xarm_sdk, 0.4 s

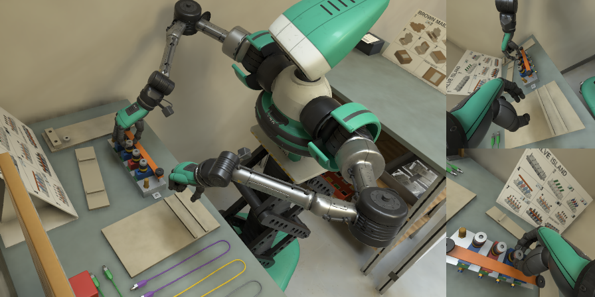R 497 -206 950, -1 1 -100, 100 -3 -1, 17, tips 15 31 124, 24 63 125, 6 63 126, -10 40 66, -21 39 59. L 445 92 1012, 1 -1 -100, -28 96 -1, 34, tips 15 -23 124, 23 -71 125, 6 -71 125, -10 -40 66, -21 -39 60. Base. Camera 800 638 1801, -46 -57 -68, -85 50 16
right.set_servo_cartesian([496.6, -206.3, 950.0, -179.7, -0.4, 88.5])
right.set_gripper_position(150)
right.move_thumb(14.7, 31.0, 124.3)
right.move_index(23.6, 62.5, 125.3)
right.move_middle(6.5, 63.2, 125.7)
right.move_ring(-9.7, 40.2, 65.7)
right.move_little(-21.5, 39.4, 59.1)
left.set_servo_cartesian([445.5, 92.1, 1012.4, -179.3, 0.6, -163.7])
left.set_gripper_position(297)
left.move_thumb(15.0, -22.7, 124.1)
left.move_index(23.4, -71.2, 125.2)
left.move_middle(6.2, -71.1, 125.2)
left.move_ring(-9.9, -40.2, 66.1)
left.move_little(-21.0, -39.1, 59.8)
base.move(0.0, 0.0, 0.0)

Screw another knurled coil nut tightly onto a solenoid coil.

right.set_servo_cartesian([497.7, -205.4, 949.6, -179.7, -0.7, 53.8])
right.set_gripper_position(0)
right.move_thumb(18.8, 60.0, 112.3)
right.move_index(21.6, 47.5, 120.3)
right.move_middle(5.5, 48.2, 118.7)
right.move_ring(-9.7, 40.2, 60.4)
right.move_little(-21.0, 39.5, 54.9)
left.set_servo_cartesian([445.5, 92.3, 1012.4, -179.2, 0.6, -163.7])
left.move_thumb(15.1, -22.4, 124.1)
left.move_index(23.4, -70.8, 125.1)
left.move_ring(-10.0, -40.2, 65.9)
left.move_little(-21.6, -39.1, 59.2)
